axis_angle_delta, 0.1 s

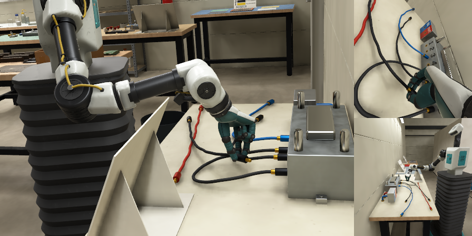R 453 -430 68, 9 -21 -97, 67 73 -9, 11, tips 15 32 124, 24 57 125, 7 59 126, -10 43 56, -22 42 51. Base. Camera 322 -1542 521, -1 96 -29, 100 -1 -9

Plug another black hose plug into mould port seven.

position: 1.7 -1.1 0.0; rotation: -0.13 0.03 0.99 12.7; gripper: 0.0; thumb: 0.2 2.5 -0.9; index: -0.2 -1.1 -0.5; middle: -0.1 -1.3 -0.6; ring: 0.0 0.0 0.1; little: 0.0 0.0 0.0
base: 0.0 0.0 0.0
